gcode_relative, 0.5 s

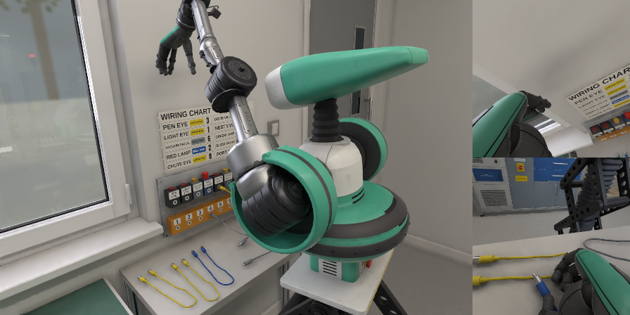R 333 -452 3, -30 -38 -87, -72 70 -6, 11, tips 19 29 105, 18 66 108, 6 44 74, -10 40 66, -21 39 59. L 514 -19 690, 3 0 -100, -100 0 -3, 96, tips 15 12 123, 21 -106 124, 4 -106 125, -13 -107 122, -28 -104 102. Base. Camera -227 649 666, 60 -75 -27, -79 -61 -5

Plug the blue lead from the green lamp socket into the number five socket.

T1 G91 G1 X0.9 Y0.1 Z5.2 A0.0 B0.0 C0.0 S11.0
T1 M100 (thumb) -0.9 -0.4 0.2
